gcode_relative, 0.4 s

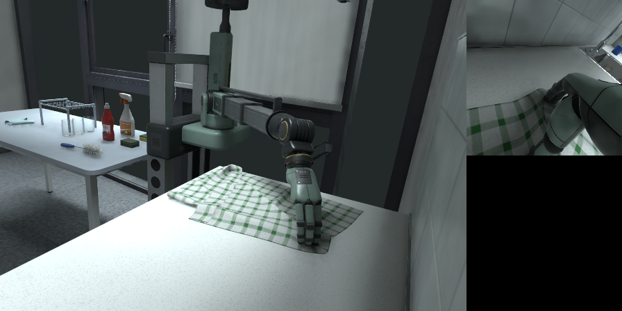R 729 -698 924, 9 2 -100, 48 -88 3, 93, tips 15 -8 124, 21 99 126, 4 101 125, -13 97 122. Camera 869 -1353 1292, -45 84 -30, 87 49 7

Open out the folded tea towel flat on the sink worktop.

G91 G1 X1.8 Y-0.9 Z-0.5 A0.0 B0.0 C0.6 S96.0
M100 (thumb) 1.3 -6.9 -2.9
M100 (index) 0.2 5.8 -1.8
M100 (middle) 0.2 10.5 0.5
M100 (ring) -0.1 9.6 0.1
